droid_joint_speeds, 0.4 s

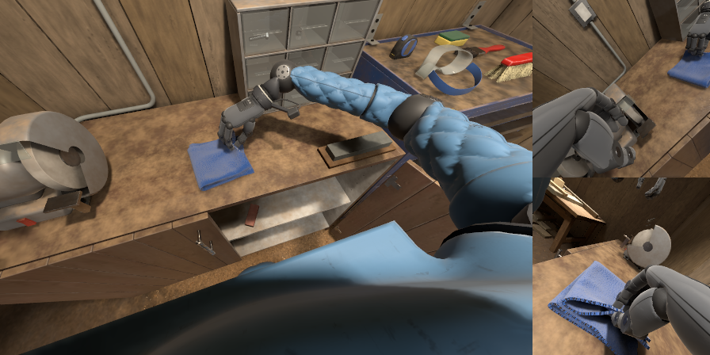R joints 75 34 -72 88 114 -59 -57, 520 -44 895, -3 30 -96, -10 95 30, 1, tips 18 40 122, 24 58 124, 6 57 124, -13 53 121. L joints 119 87 -64 134 103 -98 41, 346 347 1135, -7 1 -100, -99 15 7, 34, tips 16 -22 123, 26 -72 125, 6 -72 124, -15 -73 121. Torso joints 296. Camera 146 -20 1284, 51 -16 -84, -31 -95 0

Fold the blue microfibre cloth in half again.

[-0.09, 0.07, 0.05, -0.03, 0.05, -0.02, -0.11, 1.00, 0.000, 0.000, 0.000, 0.000, 0.000, 0.000, 0.000, 0.000, 0.000, 0.000, 0.000, 0.000, 0.00, 0.00, 0.00, 0.00, 0.00, 0.00, 0.00, 0.64, 0.000, 0.000, 0.000, 0.000, 0.000, 0.000, 0.000, 0.000, 0.000, 0.000, 0.000, 0.000, 0.000]
